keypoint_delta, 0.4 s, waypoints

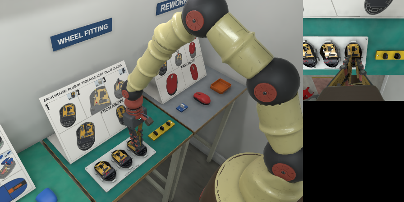R 12 863 693, 13 98 -12, 66 0 75, 10. Base. Camera 910, 5 66 75, 100 -8 0

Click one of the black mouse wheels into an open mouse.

R529476496467503520480503531
